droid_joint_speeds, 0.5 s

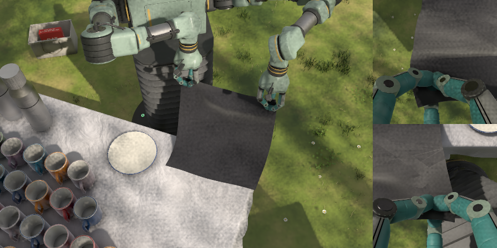R joints 114 5 -91 120 -107 104 51, 333 30 251, 14 -8 -99, -86 -50 -8, 0, tips 0 -9 143, 4 2 142, -7 4 142. L joints 124 54 -118 110 -101 89 -65, 481 280 249, 15 -8 -99, 0 -100 9, 0, tips 0 1 145, 7 -5 143, -5 -9 145. Torso joints 277. Camera 1193 -53 1278, -56 4 -83, 15 99 -5

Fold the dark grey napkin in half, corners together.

[0.19, -0.05, 0.17, -0.11, 0.18, 0.13, -0.09, 0.86, 0.000, 0.000, 0.000, 0.000, 0.000, 0.000, 0.000, 0.000, 0.000, 0.24, 0.06, 0.03, -0.01, 0.06, 0.26, -0.18, 0.78, 0.000, 0.000, 0.000, 0.000, 0.000, 0.000, 0.000, 0.000, 0.000, 0.000]
